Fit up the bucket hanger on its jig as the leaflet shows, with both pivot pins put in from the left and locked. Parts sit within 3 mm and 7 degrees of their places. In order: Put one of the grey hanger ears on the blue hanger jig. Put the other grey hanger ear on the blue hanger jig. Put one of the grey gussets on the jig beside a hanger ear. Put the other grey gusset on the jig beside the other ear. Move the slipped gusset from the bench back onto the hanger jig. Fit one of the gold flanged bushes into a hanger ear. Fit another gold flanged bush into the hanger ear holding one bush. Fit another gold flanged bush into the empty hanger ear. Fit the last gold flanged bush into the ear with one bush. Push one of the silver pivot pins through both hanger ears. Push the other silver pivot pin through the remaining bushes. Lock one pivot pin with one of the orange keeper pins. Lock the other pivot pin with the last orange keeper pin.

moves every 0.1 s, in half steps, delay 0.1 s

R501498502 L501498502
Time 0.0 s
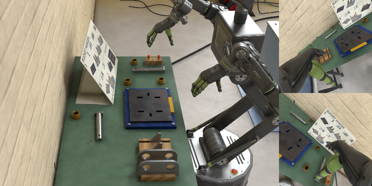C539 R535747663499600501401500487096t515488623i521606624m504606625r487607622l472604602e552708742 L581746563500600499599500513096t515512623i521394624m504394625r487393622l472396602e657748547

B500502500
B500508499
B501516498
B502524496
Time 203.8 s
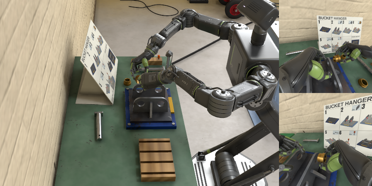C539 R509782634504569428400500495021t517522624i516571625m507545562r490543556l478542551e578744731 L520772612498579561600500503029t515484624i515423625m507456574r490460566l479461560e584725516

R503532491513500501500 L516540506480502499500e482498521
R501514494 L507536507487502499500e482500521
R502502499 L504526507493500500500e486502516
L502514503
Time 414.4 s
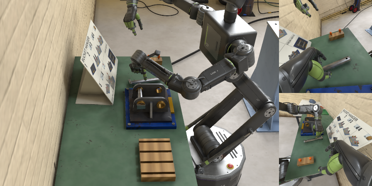C539 R507764727540590480454501411041t515508624i515585626m506544574r490540566l478539560e557740799 L515796662525597507528500404027t515483624i515424625m506457574r490460566l478461560e569766593

L504532502500504500500e500508504
L503534501
L502530499
L502522499
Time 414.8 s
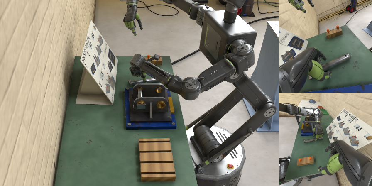C539 R507764727540590480454501411041t515508624i515585626m506544574r490540566l478539560e557741799 L516803662525597506524500403027t515483624i515424625m506457574r490460566l478461560e569768595

L502512499
hold
L504500500
hold
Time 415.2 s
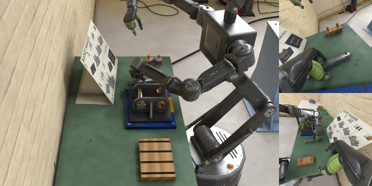C539 R507764727540590480454501411041t515508624i515585626m506544574r490540566l478539560e557741799 L516806662525597506524500403027t515483624i515424625m506457574r490460566l478461560e570770595

hold
Lt500495500i500505500
hold
hold
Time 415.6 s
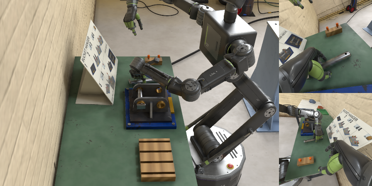C539 R507764727540590480454501411041t515508624i515585626m506544574r490540566l478539560e557741799 L516806663525597506524500403024t515481624i515425625m506457574r490460566l478461560e570770595

Lt500496500i500505500
Li500505500
Li500505500
Lt500497500i500505500
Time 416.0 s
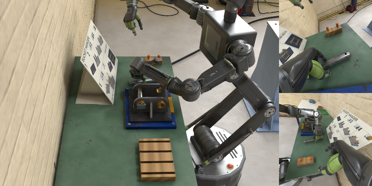C539 R507764727540590480454501411041t515508624i515585626m506544574r490540566l478539560e557741799 L516806663525597506524500403017t515476624i515430626m506457574r490460566l478461560e570770595

Lt500497500i500505500
Li500506500
Lt500497501i500506500
Lt500497500i500502499
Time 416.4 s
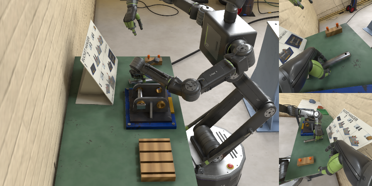C539 R507764727540590480454501411041t515508624i515585626m506544574r490540566l478539560e557741799 L516806663525597507524500403013t515473624i515434626m506457574r490460566l478461560e570770595

Lt500496500i500501499
Lt500499499i500503499
Lt500493498i501512497m500500499r500500499l501500499
L502500499t501485496i503520495m500500497r500500497l501500497
Lt502480494i504524492
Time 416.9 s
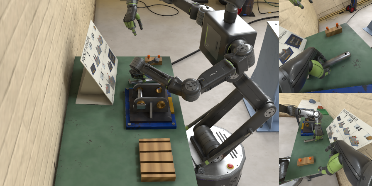C539 R507764727540590480454501411041t515508624i515585626m506544574r490540566l478539560e557741799 L516806663525597506524500403009t515471624i515436625m506457574r490460566l479461560e570770595

Lm500500497r500500497l501500497
Lm500500497r500500497l501500497
Lm500500497r500500497
Lm500500497r500500497l500500498
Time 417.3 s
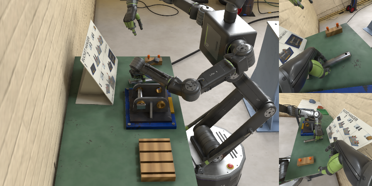C539 R507764727540590480454501411041t515508624i515585626m506544574r490540566l478539560e557741799 L516806663525597507524500403008t516470624i516437626m506456570r490460562l479461556e570770595

Lm500500497r500500497l500500498
L502498496
L502486496m500500497r500499498l500499498
R504498495 L503470498
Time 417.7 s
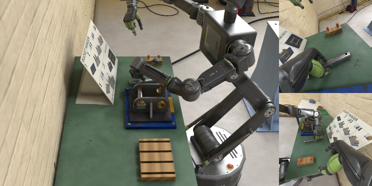C539 R507764727540590480454501411041t515508624i515585626m506544574r490540566l478539560e557741799 L516806662525597506524500403008t516470624i516437626m506456566r490460559l479461553e570770595

R510500475500496504500 L503442501501498502500
R517500449502492506500 L501420502501494502500t502479493i503521492m500499498r500499499l500499499
R523502425501490509500 L502396499500490500500
R527504409502488511500e468490473 L502388496500486500500
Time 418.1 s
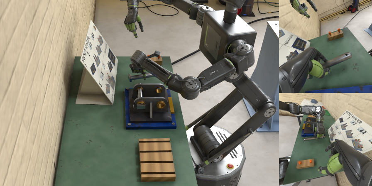C539 R509765720538591482457500410041t515508624i515585626m506544574r490540566l478539560e555741798 L516794662525597507528500404009t515471624i516437626m506456564r490459557l479459552e569766594

R528506403503486512500 L504388488501482502500r499499499l500499499
R529504401501486513500 L506398472500478500500
R530506402501488513500 L512420445502474499500e524460452
R528504403501488513500 L519444419502470499500t504479493r500498499
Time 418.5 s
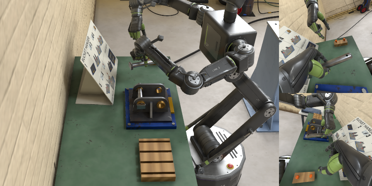C539 R514767699531594488467499406041t515508624i515585626m506544574r490540566l478539560e547739790 L516772658523597510541500409009t514470624i516437626m506455563r490458556l478458551e569755590

R530504402500486512500 L522468400500470500500
R530504402500486512500e456486435 L521484396500470500500
R529506405500486512500 L521494396500470500500
R529506405501488513500 L521494396500470500500
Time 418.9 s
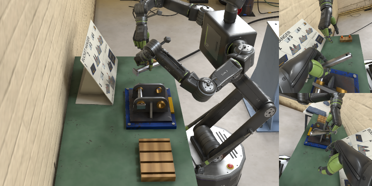C539 R520768678524597492477497403041t515508624i515585626m506544574r490540566l478539560e537737777 L520768637520597516562500421009t515471624i516437626m506455563r490457556l478458551e580753574

R529506405501488513500 L524494397500472500500
R529506405500486512500 L524494397500472500500
R529506405500486512500e473484410 L522494398500470500500
R528506406501488513500 L519494397500470500500
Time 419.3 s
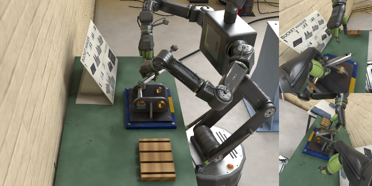C539 R525770657516599495488497401041t515508624i515585626m506544574r490540566l478539560e529735760 L525768614516597521578501437009t515471624i516437626m506455563r490457556l478458551e596754562

R528504406501488513500 L522494398499472498500e564490471
R529506408500486512500 L523494399499472498500e562488474
R529506408500486512500 L522492400498470501500e558490479
R526506412500488512500 L522492400498470501500e556490483
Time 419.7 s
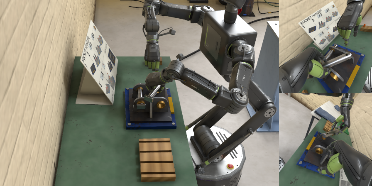C539 R531772635507600498498499400041t515508624i515585626m506544574r490540566l478539560e525731738 L529768591511596524590501456009t515471624i516437626m506455563r490457556l478458551e611752556

R523504425500490512500 L522492400500472500500
R519504445501492509500 L522494400500472500500t505479493
R510500472 L519496404497470499500
R504498495498498501500 L519504412497470499500
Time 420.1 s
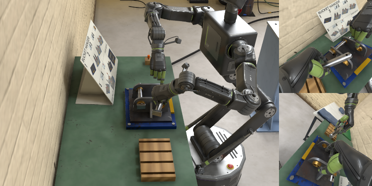C539 R535774620500600500506500400041t515508624i515585626m506544574r490540566l478539560e527730720 L533768568505596526597501477009t516471624i516437626m506455563r490457556l478458551e622750552

L518524429500474500500
L514542448500476500500
L508556471498482501500
L505560490498486501500
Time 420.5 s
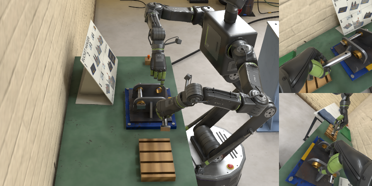C539 R535774620500600500506500400041t515508624i515585626m506544574r490540566l478539560e527730719 L536776554500596526600500496009t517471624i516437626m506455563r490457556l478458551e630751552

L504550502500490500500
L502534503498494501500
L502516503498496501500
hold
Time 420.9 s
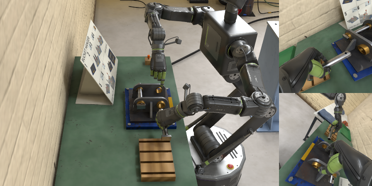C539 R535774620500600500506500400041t515508624i515585626m506544574r490540566l478539560e527731719 L536788553499597526600501503009t517471624i516437626m506455563r490457556l478458551e635753552

hold
Lt502479493
hold
hold
hold
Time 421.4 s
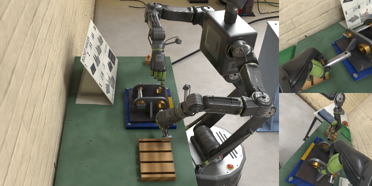C539 R535774620500600500506500400041t515508624i515585626m506544574r490540566l478539560e527730719 L536788553498597526600501504009t517471624i516437626m506455563r490457556l478458551e635753552

L500492504
R502496506 L500490507
hold
R502498506
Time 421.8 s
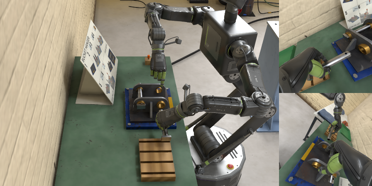C539 R535774620500600500506500400041t515508624i515585626m506544574r490540566l478539560e527730720 L536788553498597526600501504009t517471624i516437626m506455563r490457556l478458551e635753552

hold
hold
R501504502 L502494506
R499512503 L503494508
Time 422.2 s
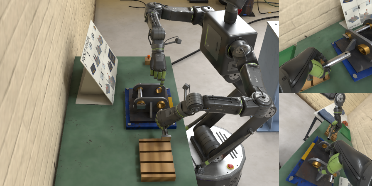C539 R535774620500600500506500400041t515508624i515585626m506544574r490540566l478539560e527731720 L536788553498597526600501503009t517471624i516437626m506455563r490457556l478458551e635753552

R499522503 L503494512499502498500
R499526503 L504494517
R499524503 L502496522502502499500
R499520503 L502496522t501479493
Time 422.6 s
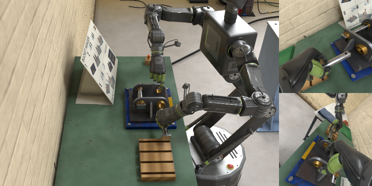C539 R534778620500600500506500400041t515508624i515585626m506544574r490540566l478539560e527733720 L536788556499597526600500503009t517471624i516437626m506455563r490457556l478458551e635753552

R502514499 L502496522500502500500
R502508496 L502496522499502498500
R502504496 L504496521
R501500497e503492493 L502494518500502500500
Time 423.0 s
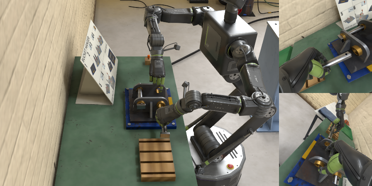C539 R534782619500600500506500400041t515508624i515585626m506544574r490540566l478539560e527735719 L536789560500597526600499501009t515471624i516437626m506455563r490457556l478458551e635753552

Re502492496 L503494512
L502494511
hold
hold
